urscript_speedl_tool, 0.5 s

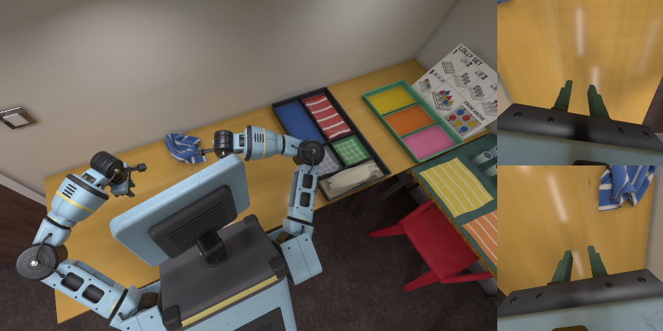R -74 962 525, -9 98 19, -38 -21 90, 30. L -416 942 377, 0 100 0, 16 0 -99, 30. Base. Camera 1943, 4 89 46, 100 -4 0

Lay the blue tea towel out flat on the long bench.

speedl(in_tool([0.000, 0.000, 0.000, 0.00, 0.00, 0.00]), a=5) # right
rq_move(185) # right
speedl(in_tool([0.000, 0.000, 0.000, 0.00, 0.00, 0.00]), a=5) # left
rq_move(186) # left
set_base([0.000, 0.048, 0.000])
